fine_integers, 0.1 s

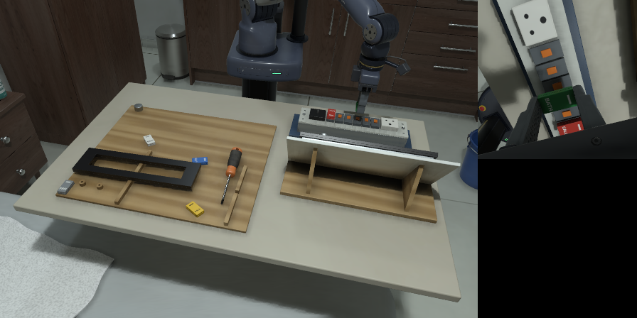R 481 348 113, 1 -1 -100, 99 -12 1, 42. Base. Camera 1483 125 715, -76 -10 -64, -14 99 0
48074,34756,11280,23373,20755,-10,4237,0,0,0

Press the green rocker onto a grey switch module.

48107,34699,9195,23435,20810,-4,3243,-5,-11,-1
